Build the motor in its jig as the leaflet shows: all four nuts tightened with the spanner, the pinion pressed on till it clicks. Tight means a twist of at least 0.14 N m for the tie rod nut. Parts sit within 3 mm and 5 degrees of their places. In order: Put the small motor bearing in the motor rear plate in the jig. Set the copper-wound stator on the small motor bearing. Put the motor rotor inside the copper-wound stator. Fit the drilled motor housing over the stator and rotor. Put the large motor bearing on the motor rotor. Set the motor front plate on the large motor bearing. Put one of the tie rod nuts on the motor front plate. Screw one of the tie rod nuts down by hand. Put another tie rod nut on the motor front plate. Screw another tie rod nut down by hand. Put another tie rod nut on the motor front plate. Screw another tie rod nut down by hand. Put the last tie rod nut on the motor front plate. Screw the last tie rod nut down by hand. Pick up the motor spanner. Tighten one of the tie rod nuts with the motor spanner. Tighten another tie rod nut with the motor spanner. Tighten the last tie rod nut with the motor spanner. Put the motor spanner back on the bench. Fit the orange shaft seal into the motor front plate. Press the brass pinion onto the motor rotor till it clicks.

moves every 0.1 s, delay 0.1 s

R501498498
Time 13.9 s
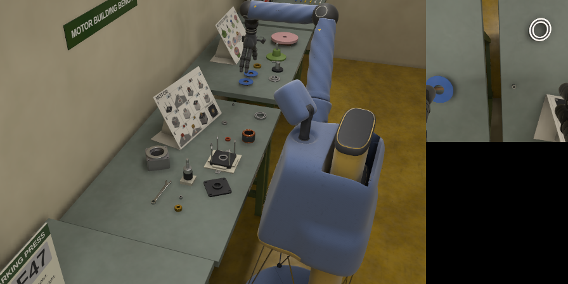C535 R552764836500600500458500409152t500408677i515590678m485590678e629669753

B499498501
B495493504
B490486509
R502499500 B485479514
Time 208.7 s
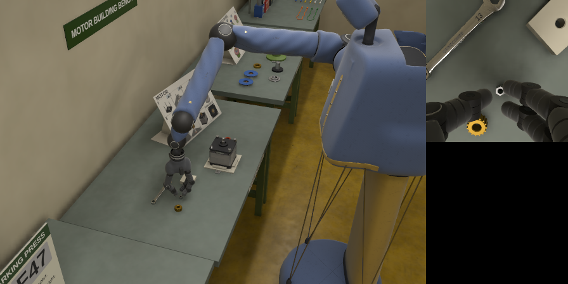C535 R462817622500600500592500539012t500482677i515517678m485517678e512672702

R502510499
R501509499
R501507499
R501505500
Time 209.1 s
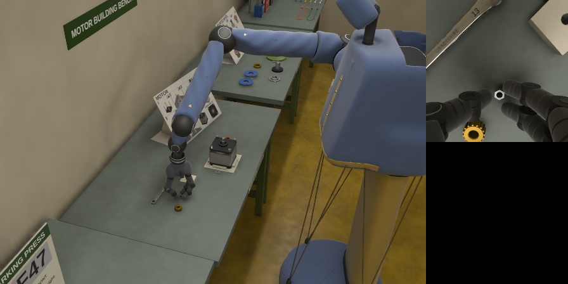C535 R463821622500600500592500539012t500482677i515517678m485517678e511676701

R501502500
hold
hold
Rt500505500i500495500m500495500
hold
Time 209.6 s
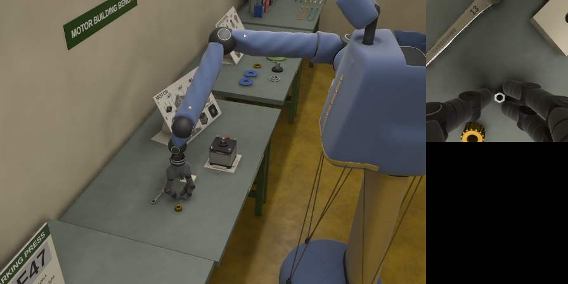C535 R463823622500600500592500539012t500482677i515517678m485517678e511677701

Rt500505500i500495500m500495500
R501500499t500505500i500495500m500494500
Rt500505500i500495500m500495500
Rt500501499i500499499m500499499
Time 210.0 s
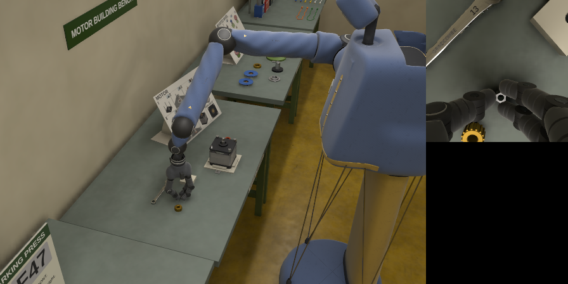C535 R463823622500600500592500539001t500488677i515511678m485511678e511677701

Rt500502499i500499499m500499499
hold
Rt500503499i500497499m500497499
hold
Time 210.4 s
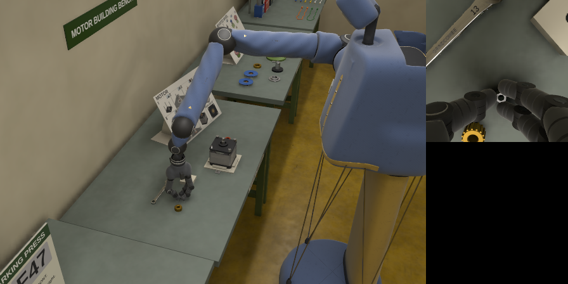C535 R463823622499600500592500539000t500488677i515511678m485511678e511677701

hold
R502493501500498500500
R503487503500496500500
R506483508500490500500
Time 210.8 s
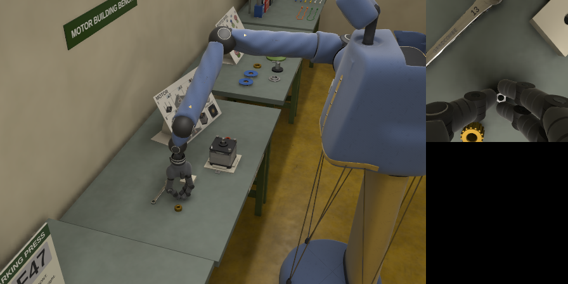C535 R463821622499600500591501541000t500488677i515510678m485510678e511676701

R510482514500482500500
R513482521500476500500
R515483526500471499500
R518482529500465499500e505480528
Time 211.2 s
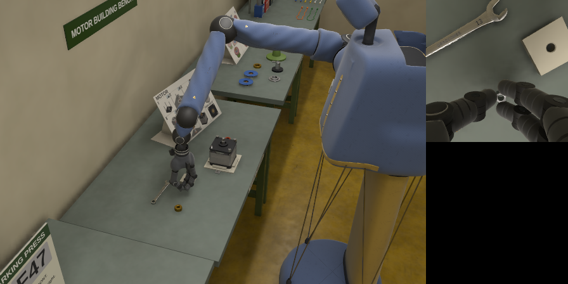C535 R467815629499600500576501564000t500488677i515510678m485510678e513666707

R520479533500461500500e507477532
R522477537500457500500
R523475539501454500500
R524475540501453500500
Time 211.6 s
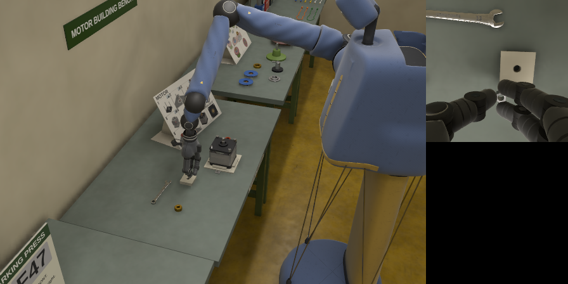C535 R475806644499600499526501596000t500488677i515510678m485510678e516653720

R524475540501452499500
R523476539501454499500e520460518
R521477537501457499500e520464519
R520479533500461499500e515482533
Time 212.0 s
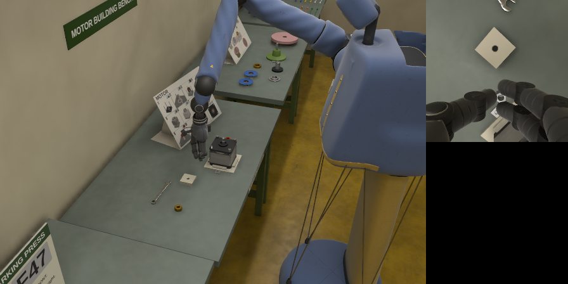C535 R485796662499600500459500591000t500488677i515510678m485510678e525634730

R518482530500465499500e510502548
R517488530501473499500e508513554
R517494529501482500500e507520550
R515499525501490500500e506521543
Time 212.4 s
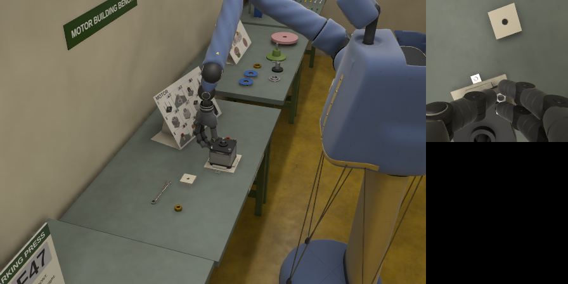C535 R492790674500600499424500566000t500488677i515510678m485510678e531631748

R513502520e504516530
R510504514501499499500e503509517
R507505508e501505508
R504504504
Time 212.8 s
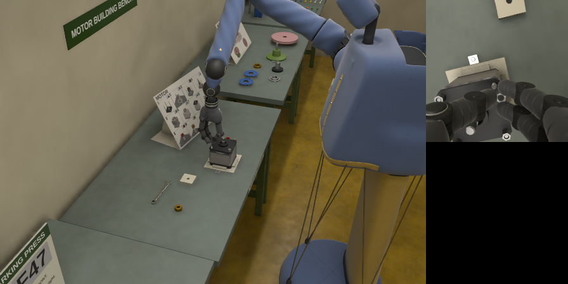C535 R498791684500600500419500558000t500488677i515510678m485510678e533637762

R502500501
hold
hold
hold
R501499496500499500500
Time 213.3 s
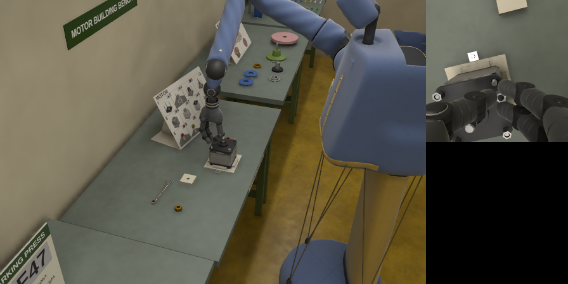C535 R498792685500600500419500558000t500488677i515510678m485510678e534637762

R501500494500497499500
R501500493499496499500
R501500493499496499500
R502500494499495499500
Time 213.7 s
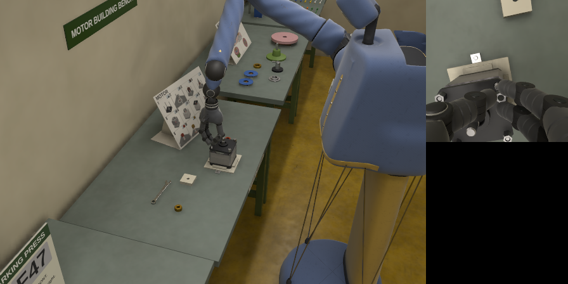C535 R498792683502600499416502555000t500488677i515510678m485510678e533637761

R502501495500496499500
R501501497500498499500
R501502498
R501502499
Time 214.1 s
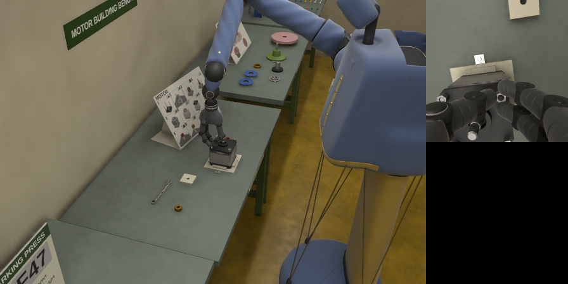C535 R499793681503600499414504551000t500488677i515510678m485510678e532638760

R501503499
R500503499
R500503499
R501503499
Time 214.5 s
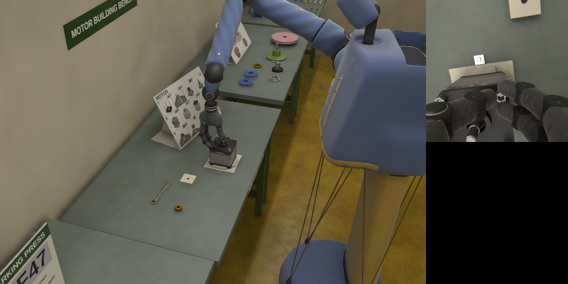C535 R499795681503600499414504551000t500488677i515510678m485510678e531639760

R501502499
hold
hold
R501500499501507502500t500504498
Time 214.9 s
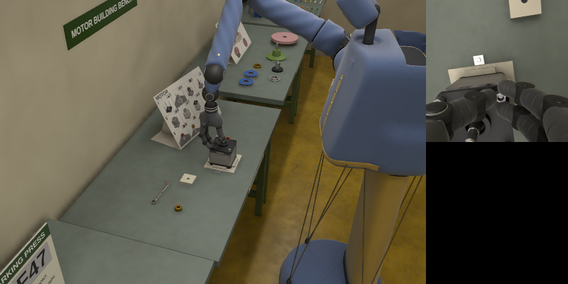C535 R499796681503600499414504551000t500488677i515510678m485510678e531640760

R501500499502516503500t500505498i500497499m500497499
R501499498501530502500
R499499498500542501500e498513508
R499500499500548500500
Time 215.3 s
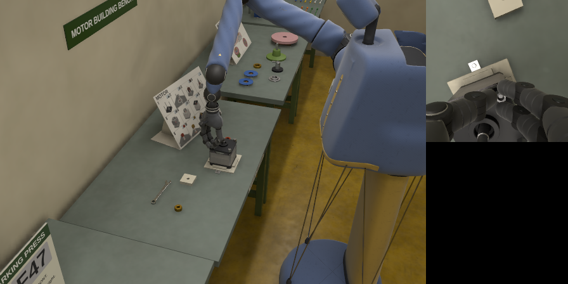C535 R499796681500600500434501576000t500489676i515509678m485509678e531642761

R499499498500550500500
R499499499500550500500e499516510
R498499499500550500500
R499499499501550500500
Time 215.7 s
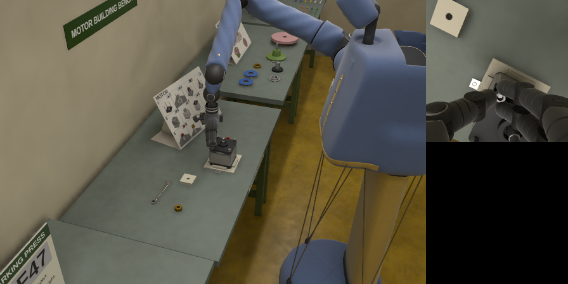C535 R498796681500600499502501600000t500488677i515509678m485509678e530648765

R499499500501549500500e498516508
R499499500500549500500
R499499501500550500500e500514510
R499499502500550500500
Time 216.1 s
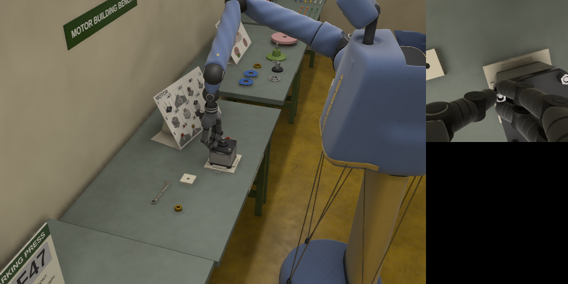C535 R497796681500600500561500579000t500488677i515509678m485509678e530654769

R500499501500550500500
R500500501500550500500e500515508
R501499502500549500500
R501499502500550499500
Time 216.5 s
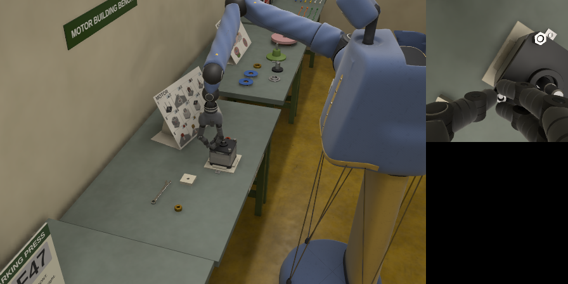C535 R496796682500600500600501507000t500489676i515509678m485510678e530660772

R502499501500550499500e500514506
R502499501500549500500
R502499501500549500500
R503499501500549500500e501513507
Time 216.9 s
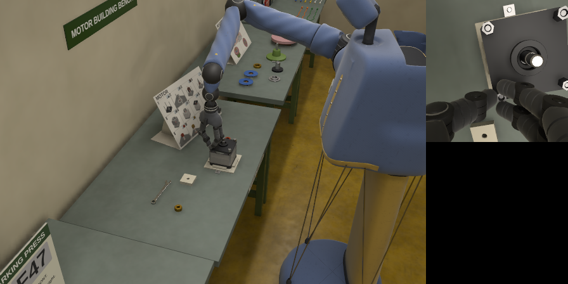C535 R497796683500600499579500439000t500489676i515509678m485510678e530665776

R503499500500549500500
R503499499500549499500
R503499499500548499500e500512504
R503499499500547500500
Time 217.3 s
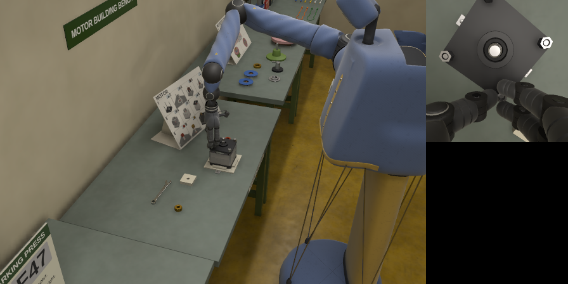C535 R497796683500600500526500404000t500490676i515509678m485510678e531671778

R503499499500547500500
R502499498500548500500e500510502
R502499498500548500500
R502499498500548500500
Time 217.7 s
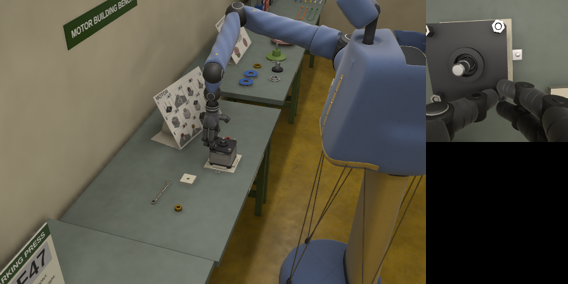C535 R498796683500600500450500414000t500490676i515509678m485510678e531675779

R501499498500547500500e500512503
R501499498500546500500
R500499498500532500500
R500499499500514500500
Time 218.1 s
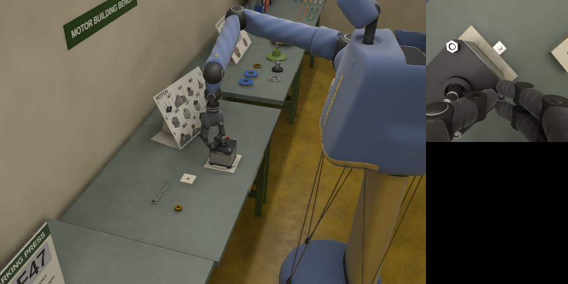C535 R499796682500600500407500464000t500489676i515509678m485509678e530679780

hold
hold
R500498500500495500500e501492500
R500498500500489500500t500502499i500500499m500499500e501481498
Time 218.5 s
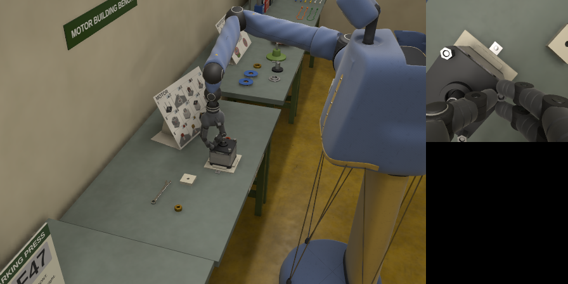C535 R499796682500600500405500469000t500489676i515509678m485509678e530681780

R499498500500477500500t500498500i500503500m500503500e500477494
R499497500500465501500t500495500i500505500m500506500
R499498500500458501500t500495500i500505501m500507501e501487497
R500499501500455500500t500496500i500505501
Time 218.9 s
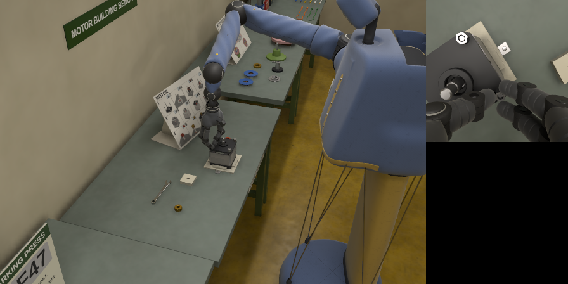C535 R499796682500600500423500436004t500486676i515512678m485512678e531673779

R499498500501453500500t500498500m500502500
R499498499501452500500e499490495
R499499498500452500500
R500499498500453500500i500499500e500490496
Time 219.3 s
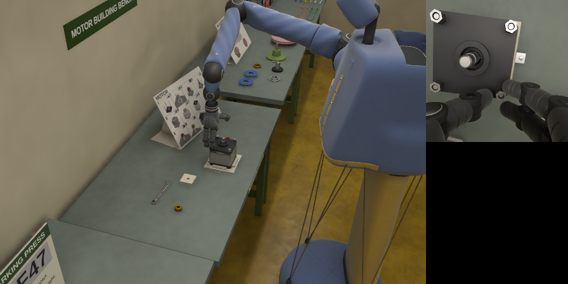C535 R498796683500600500483500401010t500483676i515516678m485515678e530668777

R500499499500454501500
R499498499500455501500
R500499499500454500500e500499499
R500499498501452500500
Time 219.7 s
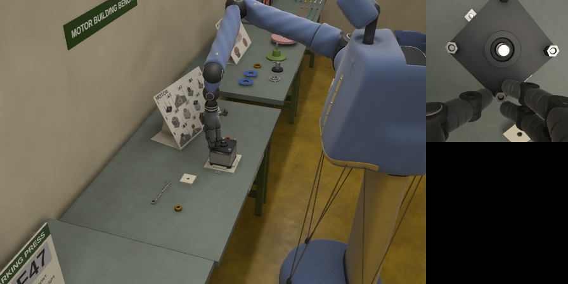C535 R497796683500600500549500413010t500483676i515515678m485515678e530663775

R500499497501451501500
R500498497500450501500e500490494
R501498497500450500500
R501498497500450500500e500488493
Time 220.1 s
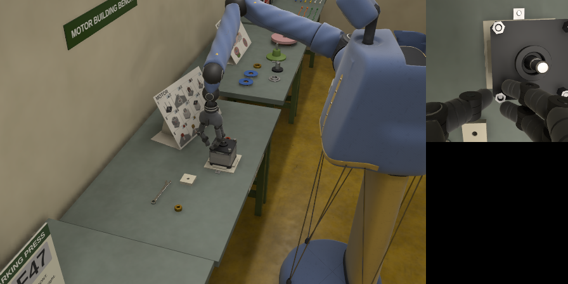C535 R497796682500600500595500468009t500483676i515515678m485515678e530660773

R501499497500450500500
R501499497500450501500
R501499498500450501500e500488492
R501498498500450500500
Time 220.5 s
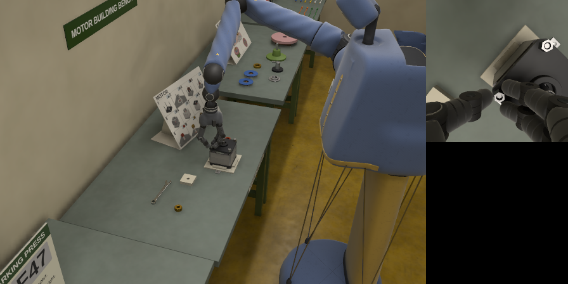C535 R497796681500600500591500541009t500483676i515515678m485515678e530655769

R502498497500450500500
R503499498500450501500e501488492
R502499499500450501500
R502498498501451500500
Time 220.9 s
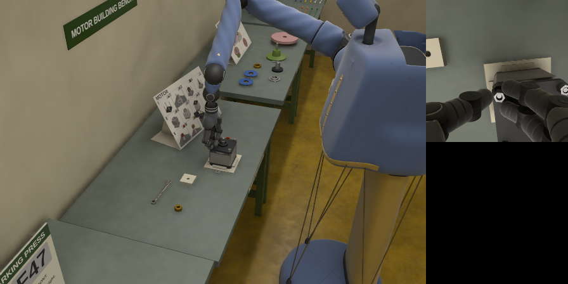C535 R497796681500600500539500592009t500483676i515515678m485515678e530648765

R503498499501450500500e501486491
R502498499500450500500
R503499499500450500500e502486492
R502500499500450500500
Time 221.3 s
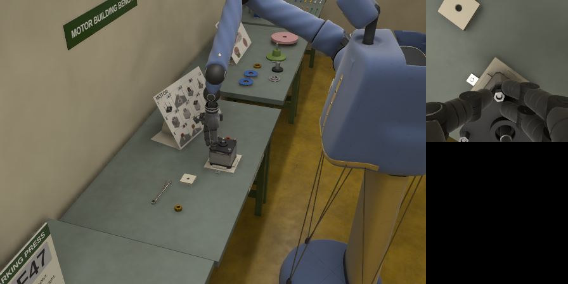C535 R498796681500600500467500594009t500483676i515515678m485515678e531642761

R502500500500450500500
R502500500500456500500e501490491
R502499499500475501500
R502499500500492500500
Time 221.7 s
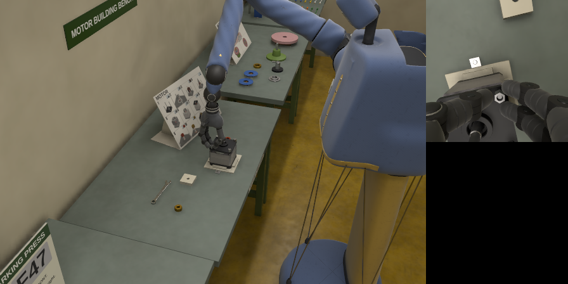C535 R498796681500600500415500553009t500483676i515515678m485515678e531636756

R501499499
hold
hold
R500499499500502501500t500501500i500498500m500499500e499507505
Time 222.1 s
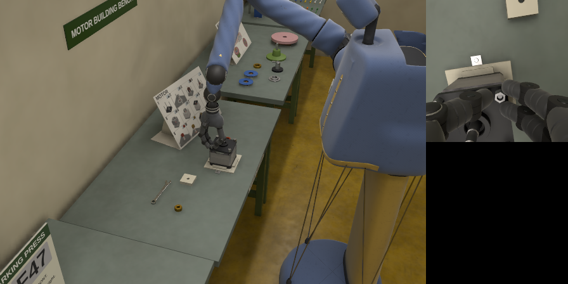C535 R499796681500600500414500552009t500483676i515515678m485515678e531636755

R500499498500507501500t500505500i500494500m500495500e498515512
R501499498500523500500e497524518
R500499499500539499500t500505500i500494499m500495500
R499499499500547500500t500501500i500499500m500499500
